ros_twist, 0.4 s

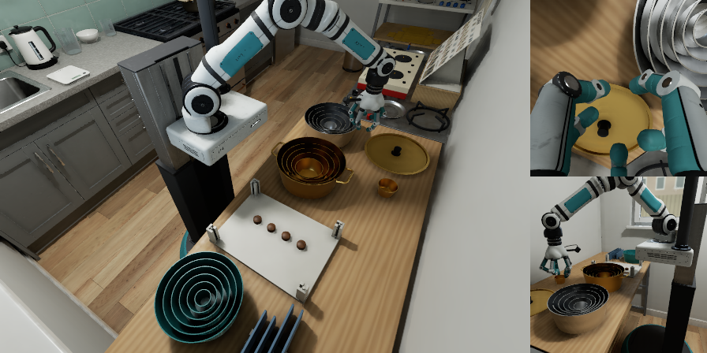R 456 478 156, -1 -2 -100, 15 99 -2, 39, tips 0 -29 147, 31 -10 147, 16 22 108, -16 22 108, -31 -10 147. Base. Camera 706 -472 835, -43 52 -74, 79 61 -3

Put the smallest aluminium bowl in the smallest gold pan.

twist: {linear: {x: -0.212, y: 0.115, z: 0.001}, angular: {x: 0.03, y: -0.01, z: 0.00}}
gripper: {position: 0.039}
thumb: {thumb_x: 0.000, thumb_y: 0.000, thumb_z: 0.000}
index: {index_x: 0.000, index_y: 0.000, index_z: 0.000}
middle: {middle_x: 0.000, middle_y: 0.000, middle_z: 0.000}
ring: {ring_x: 0.000, ring_y: 0.000, ring_z: 0.000}
little: {little_x: 0.000, little_y: 0.000, little_z: 0.000}
cmd_vel: {linear: {x: 0.000, y: 0.000}, angular: {z: 0.000}}
